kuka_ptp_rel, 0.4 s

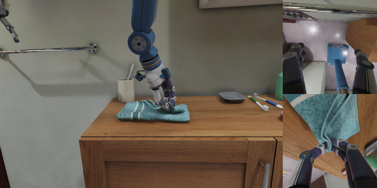R joints 122 39 105 -119 -29 106, 504 -469 59, 24 -32 -92, 84 -41 36, 1, tips 0 -11 146, 12 7 147, -12 7 148. L joints 132 0 66 0 -65 90, 658 225 307, 0 0 -100, 0 -100 0, 126, tips 0 75 145, 12 -74 147, -12 -74 147. Torso joints 822. Camera -153 -452 267, 96 11 -25, 10 -99 -5

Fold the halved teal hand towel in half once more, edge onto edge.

R: PTP_REL {A1 -6.12, A2 -4.72, A3 -19.73, A4 53.99, A5 1.28, A6 -52.42}
R: GRIP(0.0)
L: PTP_REL {A1 0.20, A2 -0.06, A3 0.28, A4 0.02, A5 0.12, A6 0.04}
